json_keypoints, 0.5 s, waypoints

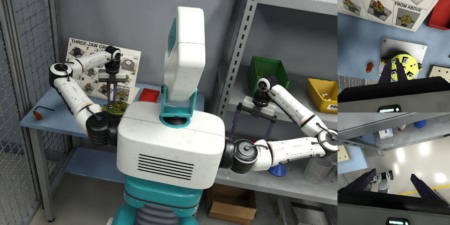R 349 -320 182, 0 0 -100, -34 -94 0, 128. L 527 351 101, 0 1 -100, 33 -94 -1, 16. Base. Camera -704 -26 969, 81 5 -58, 15 -98 12
{"right": {"points": [349.6, -320.0, 301.7, 374.0, -250.5, 181.5, 324.2, -389.8, 182.0]}, "left": {"points": [526.9, 350.3, 221.1, 532.6, 334.1, 100.9, 520.6, 368.1, 101.2]}, "base": [0.0, 0.0, 0.000]}

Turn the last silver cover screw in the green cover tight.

{"right": {"points": [349.7, -319.8, 301.9, 374.1, -250.2, 181.7, 324.3, -389.6, 182.1]}, "left": {"points": [525.2, 350.2, 221.8, 534.6, 346.7, 101.8, 516.1, 354.4, 101.8]}}
